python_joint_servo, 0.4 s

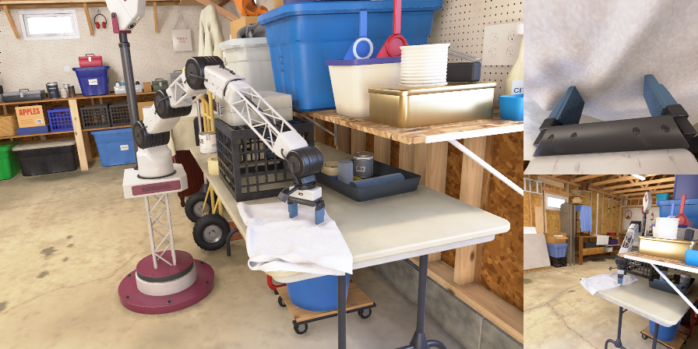R joints 67 59 -1 63 0 58 -100, 472 -1070 756, 0 0 -100, -55 84 0, 94. Camera -3 -2274 1270, 25 93 -27, 96 -28 -6
arm.servo_j([1.172, 1.033, -0.011, 1.102, 0.002, 1.017, -1.752])
arm.gripper.move(0.094)

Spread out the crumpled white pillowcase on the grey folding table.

arm.servo_j([1.179, 1.039, -0.010, 1.093, 0.003, 1.017, -1.641])
